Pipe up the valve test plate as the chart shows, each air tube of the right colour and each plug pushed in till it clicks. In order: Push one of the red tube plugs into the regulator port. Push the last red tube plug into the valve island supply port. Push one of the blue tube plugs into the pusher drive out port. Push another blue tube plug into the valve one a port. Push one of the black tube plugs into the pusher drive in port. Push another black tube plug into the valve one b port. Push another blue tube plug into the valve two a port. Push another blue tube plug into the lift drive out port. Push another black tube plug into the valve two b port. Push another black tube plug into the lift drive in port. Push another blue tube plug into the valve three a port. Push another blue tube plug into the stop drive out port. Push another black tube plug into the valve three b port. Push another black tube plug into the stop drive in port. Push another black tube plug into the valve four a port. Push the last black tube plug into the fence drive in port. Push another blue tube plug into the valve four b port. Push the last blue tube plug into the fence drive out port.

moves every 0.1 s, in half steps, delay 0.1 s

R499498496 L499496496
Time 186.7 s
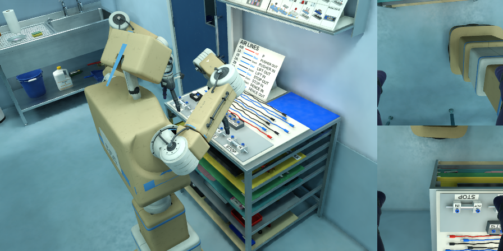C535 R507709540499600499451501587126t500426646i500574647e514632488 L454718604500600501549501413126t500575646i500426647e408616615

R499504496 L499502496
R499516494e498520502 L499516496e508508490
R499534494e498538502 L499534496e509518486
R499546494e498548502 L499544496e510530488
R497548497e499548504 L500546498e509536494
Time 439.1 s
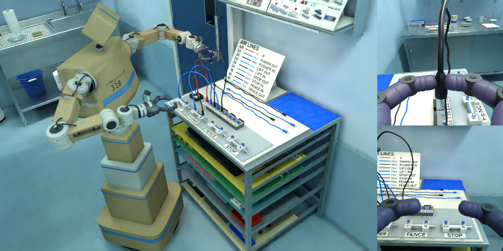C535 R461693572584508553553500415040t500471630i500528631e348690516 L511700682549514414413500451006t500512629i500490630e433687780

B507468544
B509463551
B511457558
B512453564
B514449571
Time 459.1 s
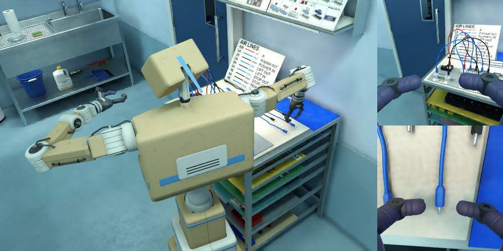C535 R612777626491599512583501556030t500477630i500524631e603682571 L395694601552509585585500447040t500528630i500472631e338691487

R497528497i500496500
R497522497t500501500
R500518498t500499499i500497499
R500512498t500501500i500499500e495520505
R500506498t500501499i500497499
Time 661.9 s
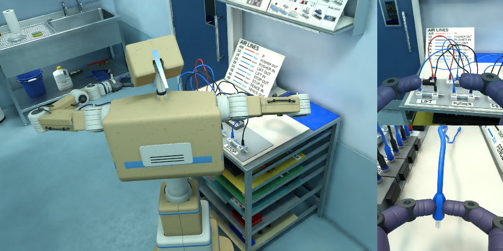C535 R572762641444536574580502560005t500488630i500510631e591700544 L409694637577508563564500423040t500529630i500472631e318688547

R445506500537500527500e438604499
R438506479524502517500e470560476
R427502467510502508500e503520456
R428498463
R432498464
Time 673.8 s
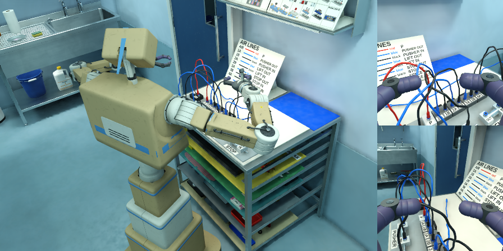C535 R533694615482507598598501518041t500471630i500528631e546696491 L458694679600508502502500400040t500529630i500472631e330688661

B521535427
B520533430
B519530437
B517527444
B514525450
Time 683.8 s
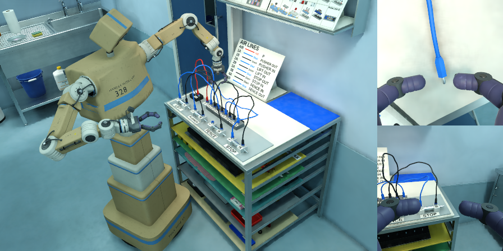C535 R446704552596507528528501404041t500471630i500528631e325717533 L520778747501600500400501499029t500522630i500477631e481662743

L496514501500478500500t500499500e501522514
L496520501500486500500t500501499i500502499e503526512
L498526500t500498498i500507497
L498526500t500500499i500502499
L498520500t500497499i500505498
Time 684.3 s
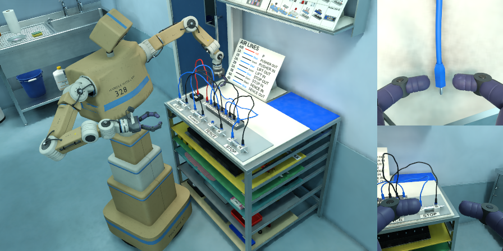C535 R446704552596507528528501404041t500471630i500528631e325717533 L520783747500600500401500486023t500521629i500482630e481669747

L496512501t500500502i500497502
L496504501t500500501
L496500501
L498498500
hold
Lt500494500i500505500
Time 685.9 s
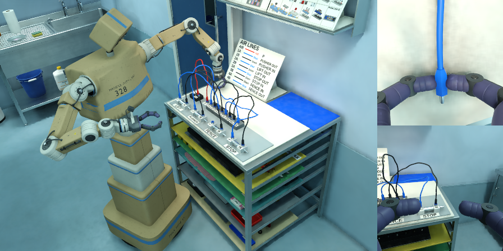C535 R446702552596507528528501404041t500471630i500528631e326717533 L520785747501600500401501486007t500513629i500490629e481672749

R496458501e514480509 L498456502e492482520
R498464498e514484509 L498464500e496484511
R498482498e514498507 L498480498e497494507
Re511506504 L496492499
hold
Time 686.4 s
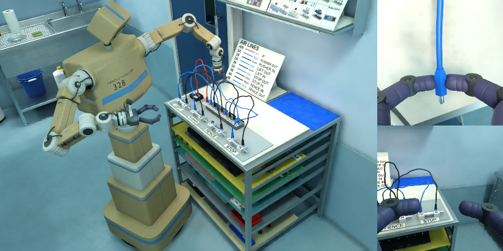C535 R446695552596507528528501404041t500471630i500528631e329714536 L520778747501600500401501486006t500512629i500489630e478669755

hold
hold
hold
L498486498
L498472498t500490494i500517490
L497454497i500518489
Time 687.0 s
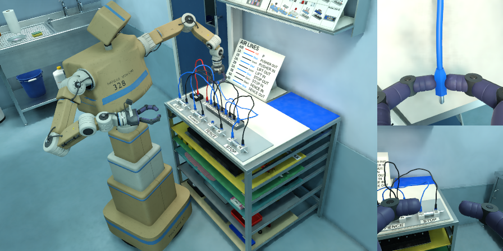C535 R446695552596507528528501404041t500471630i500528631e329714536 L520776747501600500401501486006t500512629i500489630e478669755

L499436494498502498500t500488493i500519488
L500412490487500497500i500518489
L498394484475496497500
R496496501 L495388470464498496500
L495392458458502497500
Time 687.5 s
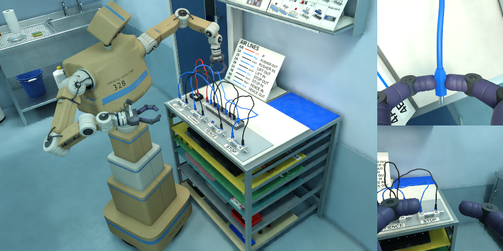C535 R446695552596507528528501404041t500471630i500528631e329714536 L521755744504599487401502485006t500512629i500490630e470663763

L494394448458510497500e475484518
L494400446460518497500e488466501
L495402442461526499500
L493406440461532501500
L491410434460532503500
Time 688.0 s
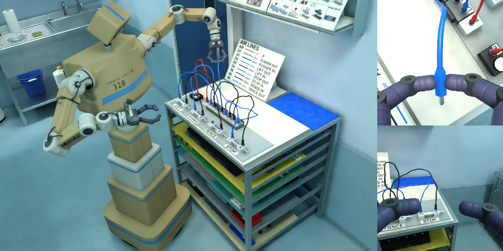C535 R446695552596507528528501404041t500471630i500528631e329714536 L520729728501588452400501500006t500512629i500490630e464658768

L490412426460530505500
L487418417462528506500
L488424408461526507500
L487436405461518509500
L485450399461506511500
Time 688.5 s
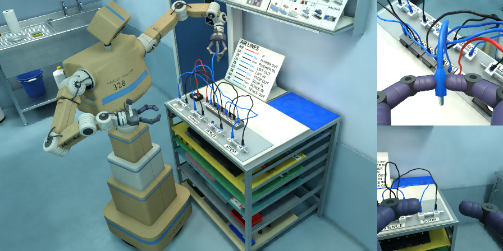C535 R446695552596507528528501404041t500471630i500528631e329714536 L517706706482566427403501525006t500512629i500490630e470650759

L485466399459488509500
L487476407461472507500
L489480425464462504500
L490486437466458502500
L491490451471462500500
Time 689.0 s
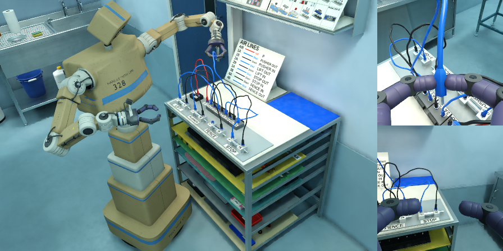C535 R446695552596507528528501404041t500471630i500528631e329714536 L515699680493539408400501507006t500512629i500490630e467671769

L492492465477472499500
L494494483487484499500
hold
L498498500498498500500
L498498500
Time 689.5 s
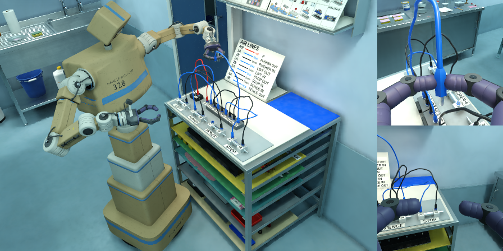C535 R446695552596507528528501404041t500471630i500528631e329714536 L515697674509527404400501490006t500512629i500490630e460686774

hold
hold
hold
hold
L494498501
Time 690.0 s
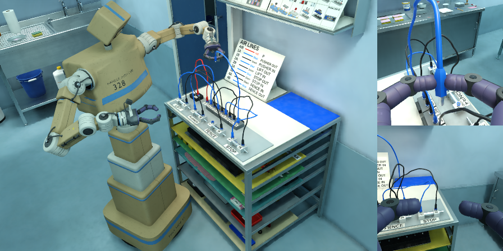C535 R446695552596507528528501404041t500471630i500528631e329714536 L515697674510526404400501490006t500512629i500490630e460686774

hold
hold
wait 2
B501499501
B503494505
B507488511
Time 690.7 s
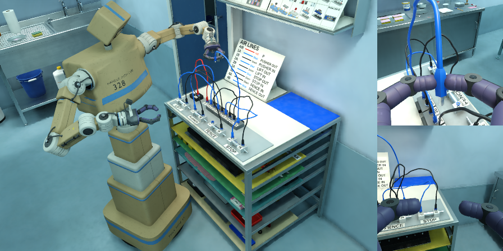C535 R446695552596507528528501404041t500471630i500528631e329714535 L515698674510526404401501490006t500512629i500490630e459686774

B511481518
B514474524
B518468530
B521463535
B524458539
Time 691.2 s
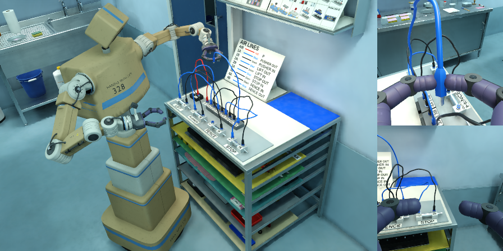C535 R453695545593507535535501406041t500471630i500528631e338714519 L512698671517526405402501483006t500512629i500490630e450686767

B528452545
B531448549
B533445552
B535443555
B536440557
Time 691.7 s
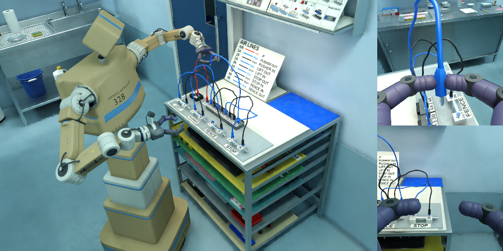C535 R471695529586507551551501414041t500471630i500528631e362714485 L508698664533526409406501466006t500512629i500490630e430686748

B537439557
B538438559
B538439559
B538438559
B536440557
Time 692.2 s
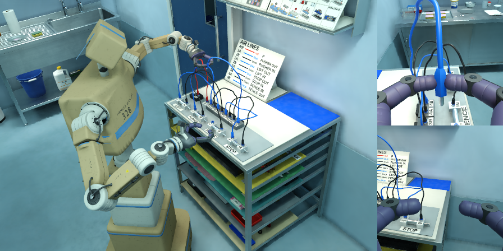C535 R497695515573507568568501427041t500471630i500528631e400714448 L504698655552526419415501447006t500512629i500490630e410686720

B534443554
B533446551
B530449548
B528453545
B525457541
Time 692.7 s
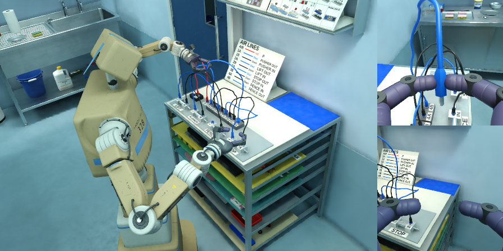C535 R524695507558507581581501442041t500471630i500528631e442714422 L503698645567526431428501431006t500512629i500490630e397686690

B522463535
B518468529
B515473525
B511480519
B507488512
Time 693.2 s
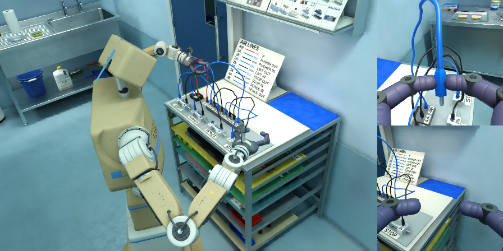C535 R541695504547507588588501453041t500471630i500528631e471714410 L503698639575526440437501422006t500512629i500490630e392687670

B504494506
hold
hold
hold
hold
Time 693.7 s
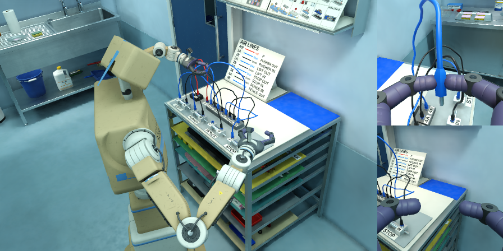C535 R544695505545507589589501455041t500471630i500528631e476714408 L503698639577526441439501421006t500512629i500490630e392687667

hold
Lt500489494i500519488
hold
hold
hold
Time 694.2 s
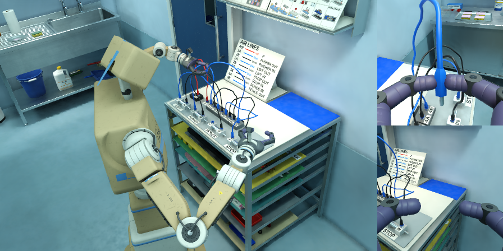C535 R544695505545507589589501455041t500471630i500528631e476714408 L503698638576526441439501421006t500512629i500490630e392686667

hold
L499496496497490497500
L501496494496478493500
L502496489495466489500
L503496487493458485500
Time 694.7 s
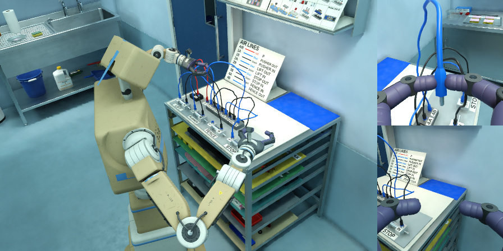C535 R544695505545507589589501455041t500471630i500528631e476714409 L504698638581524447445501416006t500512629i500490630e390691666

L505496487492452483500
L505498487495452485500
L506510488497452486500e488548476
L504528491499456486500e496564466
L499564494498468490500e494598438
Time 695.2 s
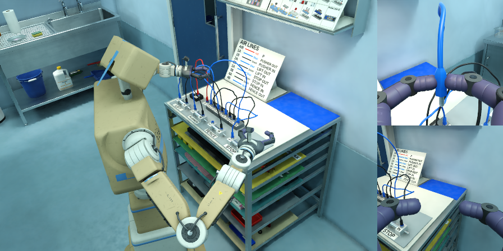C535 R544695505545507589589501455041t500471630i500528631e477714409 L507699637599509489489501401006t500512629i500490630e383707659

L497596495499480494500e489614412
L497612495500488498500
L500616498
L500616500502498500500
L498616500
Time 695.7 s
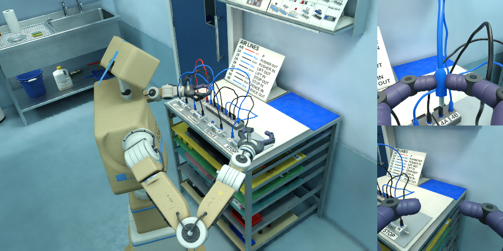C535 R544695505545507589589501455041t500471630i500528631e477714409 L507726637600505503503500400006t500512630i500490630e380731638

L496614501500498500500
L496612501
L496600501
L496580501
L496558501
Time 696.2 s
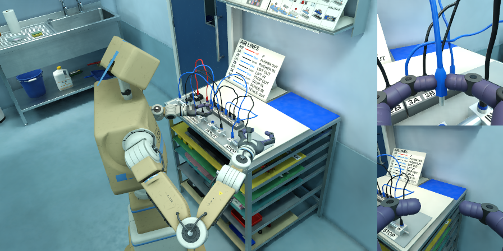C535 R544695505545507589589501455041t500471630i500528631e477714409 L507755637600504504504500400006t500512630i500490630e380740625

L498540500
L498518498
L498504500
hold
hold
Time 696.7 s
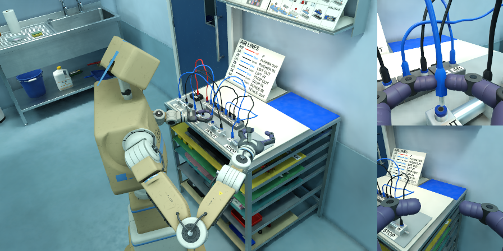C535 R544695505545507589589501455041t500471630i500528631e477714409 L507763637600505504504500400006t500512630i500490630e382742622

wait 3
L498498502
hold
L498496500
hold
hold
